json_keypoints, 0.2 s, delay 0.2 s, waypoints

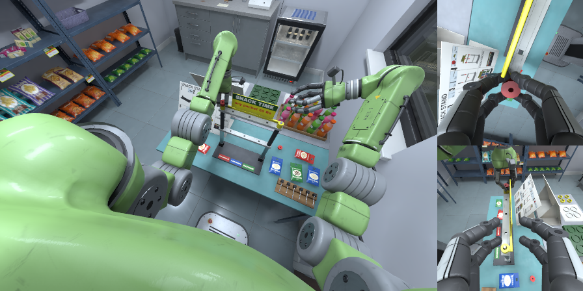R 621 -69 520, 2 82 -57, 100 -2 1, 30, tips 19 -23 146, 18 23 147, -18 23 147, -18 -23 147. L 608 228 412, 0 0 -100, -95 -31 0, 0, tips 19 8 146, 18 -8 146, -18 -10 147, -18 11 147. Base. Camera 98 27 919, 47 21 -86, 40 -92 0
{"right": {"points": [619.4, -166.9, 588.9, 596.2, -68.2, 520.0, 646.4, -68.9, 520.2], "thumb": [18.6, -22.9, 146.4], "index": [18.4, 23.2, 146.6], "middle": [-18.4, 23.2, 146.8], "ring": [-18.4, -22.6, 146.5]}, "left": {"points": [607.9, 227.5, 532.2, 598.3, 224.7, 412.2, 617.3, 230.8, 412.2], "thumb": [19.3, 7.7, 145.8], "index": [18.4, -8.1, 146.0], "middle": [-18.4, -10.3, 146.7], "ring": [-18.4, 10.9, 146.7]}, "base": [0.0, 0.0, 0.000]}

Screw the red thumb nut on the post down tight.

{"right": {"points": [619.7, -166.1, 590.0, 595.8, -68.2, 520.1, 646.3, -68.7, 520.4], "thumb": [18.7, -23.0, 146.3], "index": [18.4, 23.4, 146.0], "middle": [-18.4, 23.1, 146.8], "ring": [-18.4, -22.7, 145.9]}, "left": {"points": [607.6, 229.0, 532.8, 598.0, 230.7, 412.8, 617.5, 226.4, 412.8], "thumb": [18.3, 1.7, 142.8], "index": [18.4, 3.0, 141.0], "middle": [-18.4, 3.2, 140.7], "ring": [-18.4, -1.6, 140.7]}, "base": [0.2, -0.8, 0.000]}
